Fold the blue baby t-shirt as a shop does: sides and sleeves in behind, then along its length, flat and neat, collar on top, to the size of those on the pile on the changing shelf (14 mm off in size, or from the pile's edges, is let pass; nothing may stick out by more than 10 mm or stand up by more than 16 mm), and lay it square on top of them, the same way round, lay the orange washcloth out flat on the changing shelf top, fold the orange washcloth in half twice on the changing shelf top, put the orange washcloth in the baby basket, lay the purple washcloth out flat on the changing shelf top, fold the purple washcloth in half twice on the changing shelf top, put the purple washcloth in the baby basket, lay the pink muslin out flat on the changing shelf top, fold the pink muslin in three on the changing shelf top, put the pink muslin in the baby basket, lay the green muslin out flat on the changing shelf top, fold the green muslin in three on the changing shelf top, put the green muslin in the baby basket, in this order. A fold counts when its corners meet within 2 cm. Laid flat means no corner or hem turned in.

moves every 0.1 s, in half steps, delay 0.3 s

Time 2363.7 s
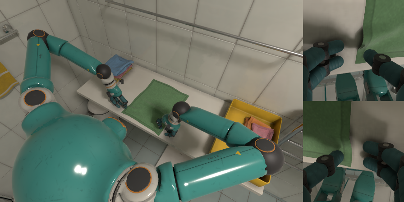C552 R516696353478597514582526449026t500478645i512521647m488521646e573613290 L455695394522597486582474449027t500523645i512479647m488479646e375607418

R508482491496500495500t500498500i500501500m500501500 L488480502502500503500i500498500m500498500
R504476492 L490476497502500503500t500501500e497480492
R503472490498500497500i500502500m500502500 L492472496502500503500t500501500i500498500
R500466490t500499500 L492466493t500501500m500499500
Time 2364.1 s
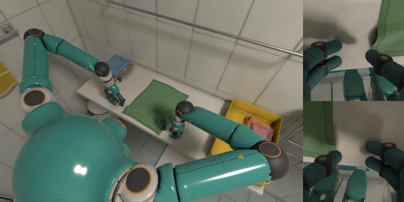C552 R521693350482598511583521448030t500476645i512523647m488523646e573611288 L451693396517598489583479448031t500525645i512477647m488477646e373606417

R497468490499500498500m500501500 L491468492501500502500
R498478494499500498500e498480494 L493478495
R499492498
hold
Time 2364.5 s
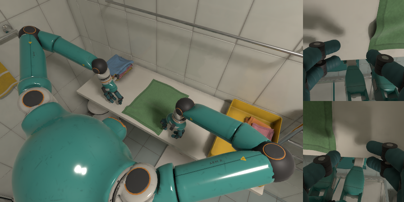C552 R521686348485598510583518448034t500474645i512525647m488525647e572607285 L448686395516598491583482448034t500526645i512475647m488475646e370601415

hold
hold
R500500500 L499500498
hold
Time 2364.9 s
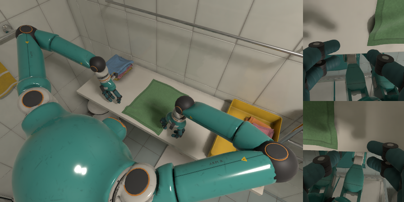C552 R521684348485598509583517448034t500474645i512525647m488525647e572605285 L448684394515598491583482448034t500526645i512475647m488475646e370601414

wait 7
B499500500
B491500500
B476500500
B461500500
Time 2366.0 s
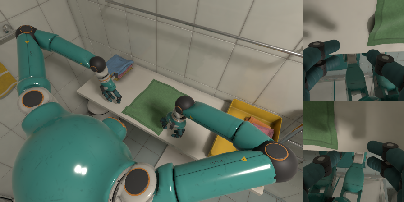C552 R521684348485598509583518448034t500474645i512525647m488525647e572605285 L448684394515598491583482448034t500526645i512475647m488475646e370601414

B452500500
B451500500
B460500500
B476500500
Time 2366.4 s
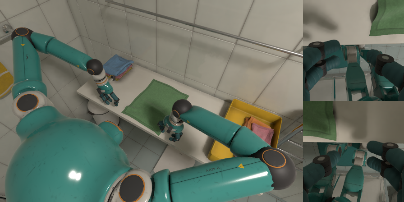C552 R514685339485598509583518448034t500474645i512525647m488525647e564605274 L441684385515598491583482448034t500526645i512475647m488475646e361601403

L506504508498500501500
hold
L504502505
hold
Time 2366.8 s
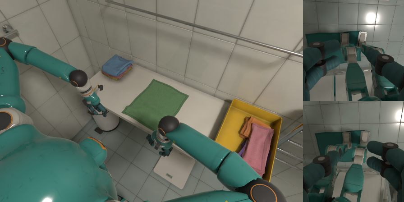C552 R505684325485598510583517448034t500474645i512525647m488525647e556605264 L432684372515598491583482448034t500526645i512475647m488475646e354601393

hold
hold
hold
hold
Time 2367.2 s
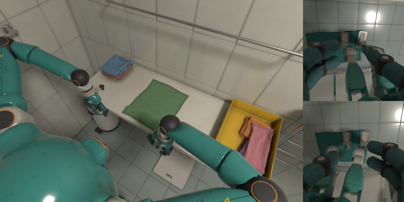C552 R506684327485598509583518448034t500474645i512525647m488525647e557605264 L433684373515598491583482448034t500526645i512475647m488475646e355601393

hold
hold
R501500507502488499500 L505500503503512500500
R502500516502476496500 L513500507504524499500
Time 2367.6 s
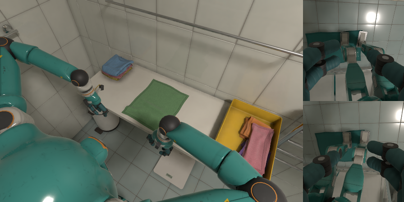C552 R506685327485598509583518448034t500474645i512525647m488525647e557605264 L433684373515598491583482448034t500526645i512475647m488475646e355601393

R503502520502470496500 L517502509504530499500
R503500520503470495500 L517502509506530501500
R502500519503470495500 L517502509506530501500
R502500519503470495500 L517500509506530501500
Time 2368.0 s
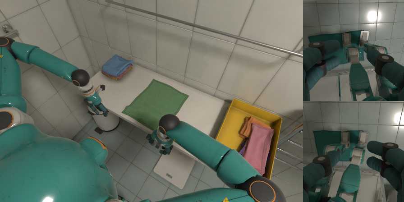C552 R506685328486599508588517455034t500474645i512525647m488525647e557605266 L434684374514599491578483440034t500526645i512475647m488475646e356601394

R501502520502470496500 L516502508504530499500
R501502520502470496500 L517502509504530499500
R501502520503472495500 L517502509506530501500
R501502517503472495500e494496518 L519502508506528501500
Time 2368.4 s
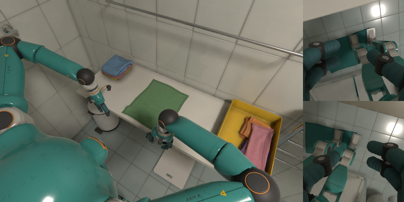C552 R507685332487599507596514477034t500474645i512525647m488525647e556606270 L438684375512599492563486424034t500526645i512475647m488475646e361601396

R499502518503470495500 L519502508504528499500
R499500518502470496500 L517502509504530499500
R499502518502470496500 L518504506506530501500e522498505
R499502518503470498500 L519504508506530501500e527496504
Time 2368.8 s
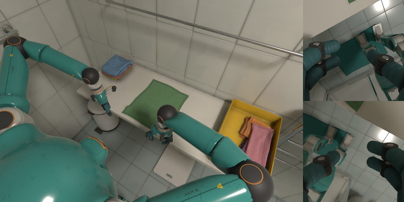C552 R507685336489599506599511498034t500474645i512525647m488525647e555607275 L442685377510599493545489411034t500526645i512475647m488475646e366602397

R498504520502472499500 L522504508501530502500
R497504522497470500500 L522504508497530502500
R497504525496470501500 L523504510497528502500
R496508524495470504500 L524508511497528502500
